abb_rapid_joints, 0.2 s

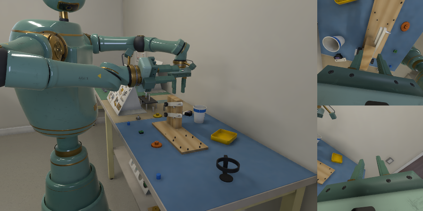R joints 5 90 -17 138 -21 -35 65, 474 -289 364, 94 35 0, 20 -54 82, 36. L joints 95 15 -93 68 126 -106 21, 548 79 216, 0 0 -100, -91 -41 0, 41. Torso joints 413. Base. Camera 389 -1023 486, 5 95 -30, 100 -5 2
T_ROB_R: MoveAbsJ [5.2,89.5,-17.0,137.7,-21.1,-35.1,64.9], vmax, fine, tool0;
T_ROB_R: g_MoveTo 35.7;
T_ROB_L: MoveAbsJ [94.9,14.7,-93.2,68.0,125.9,-106.2,21.1], vmax, fine, tool0;
T_ROB_L: g_MoveTo 40.6;
Set_torso [412.6];
Set_base [0.0,0.0,0.0];

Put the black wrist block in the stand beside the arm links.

T_ROB_R: MoveAbsJ [5.2,89.6,-17.0,137.7,-21.1,-35.1,65.0], vmax, fine, tool0;
Set_base [16.4,2.7,0.0];
